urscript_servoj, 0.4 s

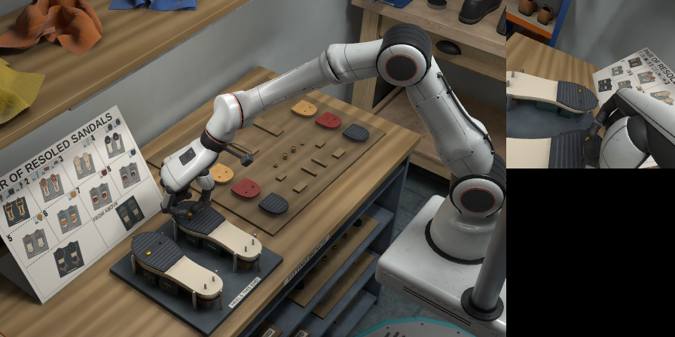R joints -22 29 97 36 37 -82, 623 339 918, -2 -1 -100, 49 87 -1, 0, tips 24 52 155, 26 78 156, 9 64 89, -14 61 79, -31 59 72. Torso joints 516. Base. Camera -233 1222 2130, 45 -60 -66, -79 -61 2
servoj([-0.3893, 0.5142, 1.6966, 0.6200, 0.6432, -1.4329])
rq_move(255)
set_thumb([0.024, 0.052, 0.155])
set_index([0.026, 0.078, 0.156])
set_middle([0.009, 0.064, 0.089])
set_ring([-0.014, 0.061, 0.079])
set_little([-0.031, 0.059, 0.072])
set_torso([0.516])
set_base([0.000, 0.000, 0.0000])

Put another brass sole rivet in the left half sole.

servoj([-0.3817, 0.5597, 1.6238, 0.5118, 0.7428, -1.3553])
set_thumb([0.025, 0.059, 0.151])
set_index([0.027, 0.073, 0.154])
set_base([0.000, 0.000, 0.0001])
